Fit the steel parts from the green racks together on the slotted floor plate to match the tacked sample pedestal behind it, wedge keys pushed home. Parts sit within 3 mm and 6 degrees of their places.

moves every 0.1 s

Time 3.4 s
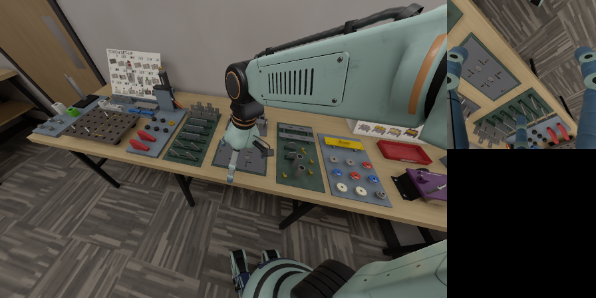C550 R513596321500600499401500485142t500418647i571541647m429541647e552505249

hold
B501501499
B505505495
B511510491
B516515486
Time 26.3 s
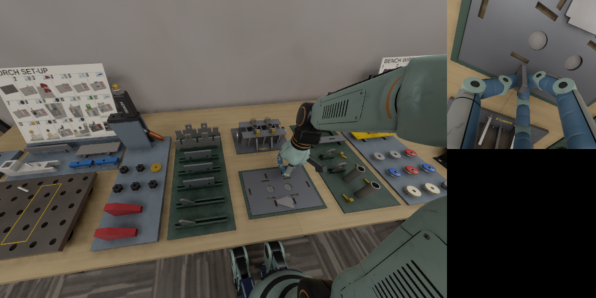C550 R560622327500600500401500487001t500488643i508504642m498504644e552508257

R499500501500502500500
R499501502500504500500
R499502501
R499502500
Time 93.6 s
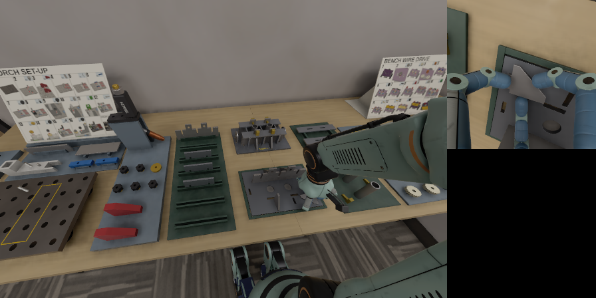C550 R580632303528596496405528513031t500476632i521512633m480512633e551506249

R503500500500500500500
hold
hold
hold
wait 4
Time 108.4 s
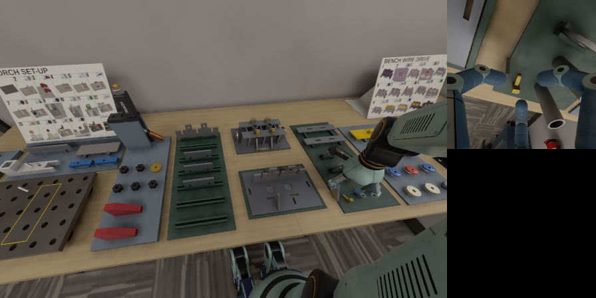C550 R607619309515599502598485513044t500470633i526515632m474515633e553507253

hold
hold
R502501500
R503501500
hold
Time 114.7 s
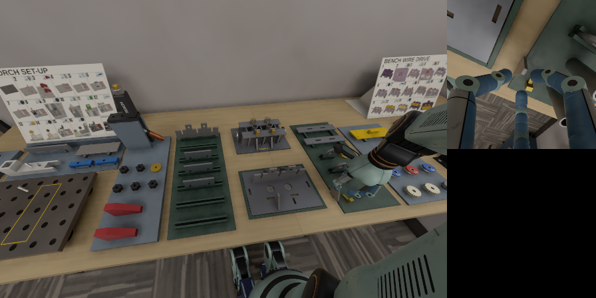C550 R602616306500600500599500514029t500477647i519511646m480511646e552507253

R500502500
R500502500
R500502500499501500500
hold
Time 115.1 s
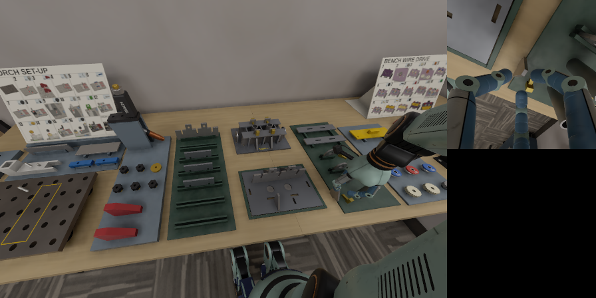C550 R602617306500600500599500513030t500477647i519511646m480512646e553507253

R501501500500500500500
R501502500
R500502500
R500502500
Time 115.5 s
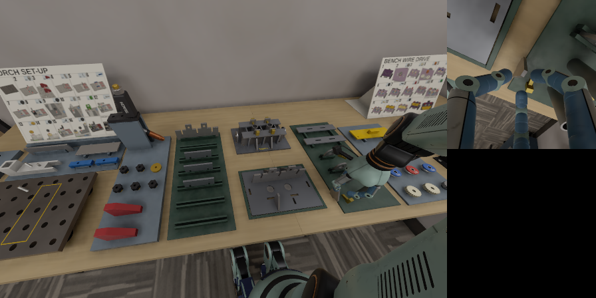C550 R602618306500600500599500513030t500477647i519511646m480512646e553507254

hold
R500501500
R500501500
hold
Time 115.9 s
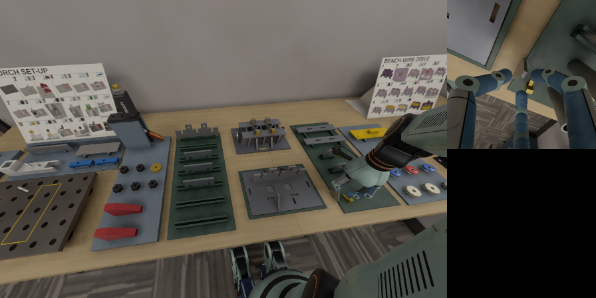C550 R602618306500600500599500513030t500477647i519511646m480512646e553507254

hold
R500508500
R499516501t500504500i497498501m504498500
R499518501500499500500t500507497i492495497m509495496
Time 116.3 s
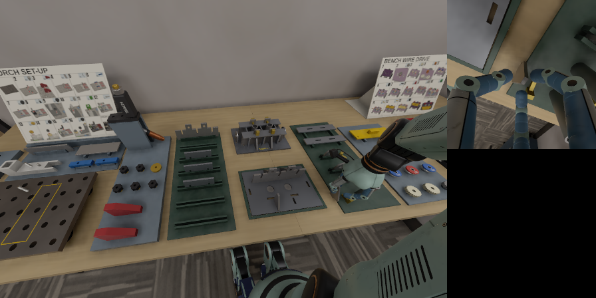C550 R602623306500600499599500513026t500479647i518511647m481511646e555507256

R500516500t500503500i497498500m503498500
R500510500t500508497i490494495m510494495
Rt500497501i502501501m497501501
Rt500505498i492495497m507496497
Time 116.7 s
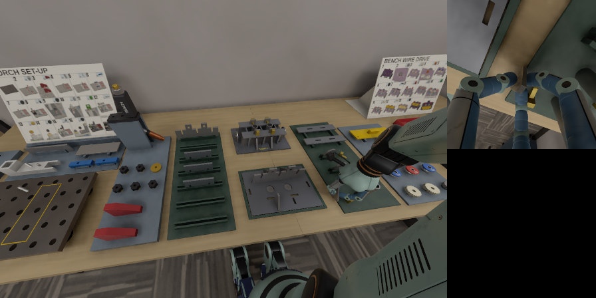C550 R602626306500600499599500514014t500483645i512507644m487507644e557508258

Rt500501502i501501503m499501503
Rt500501501i500500502
Rt500496502i500500503m500500503
Ri497498501m502498501
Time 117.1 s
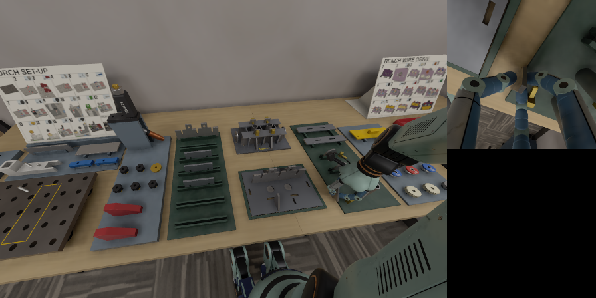C550 R602626306500600500599500514014t500483646i511507647m488507647e556508258

Rm504498500
Ri495497500m505497500
Ri495497500m505497500
Ri495497500m505497500
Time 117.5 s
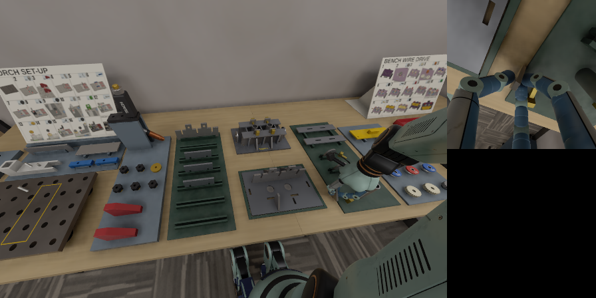C550 R602626306500600500599500514007t500481647i507504647m492504647e556508258

Rt500506498i493496496m506496496
Rt500518492i480489485m520489485
Rt500527484i469483471m531483472
Rt500528482i467482467m533482468
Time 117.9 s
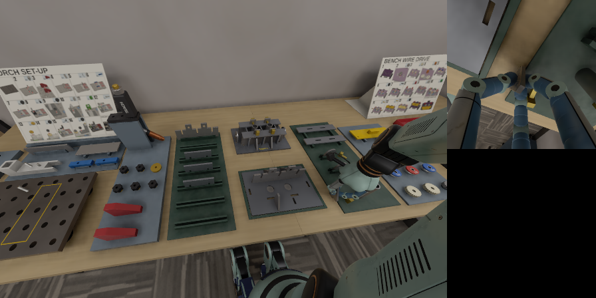C550 R602626306500600500599500514001t500486645i504502646m494502646e556508258

Rt500526483
Ri468482468
R500498500m532482469
R500488500
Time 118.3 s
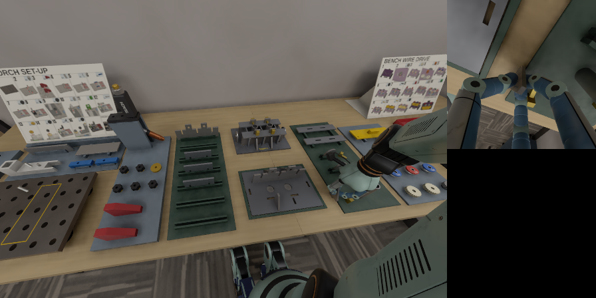C550 R602625306500600499599500514000t500486645i504502646m495502646e556508258

R499478501
R490473504
R478473507
R464479508
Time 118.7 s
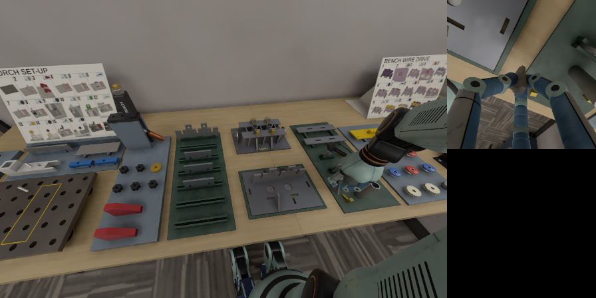C550 R595614308500600500599500514000t500486645i504502646m495502646e551506251

R453487506
R449496497
R450504488500501501500
R456512481
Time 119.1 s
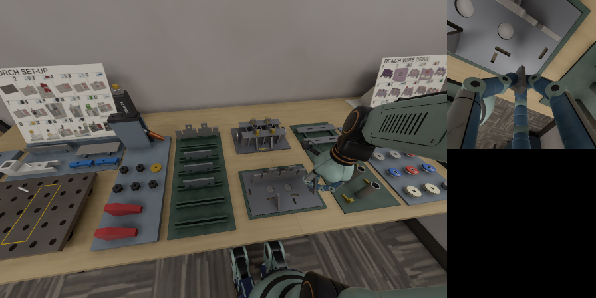C550 R574613306501600499599499513000t500486645i504502646m495502646e547505239

R464519479
R476522484t500525484
R489521492
R497513497
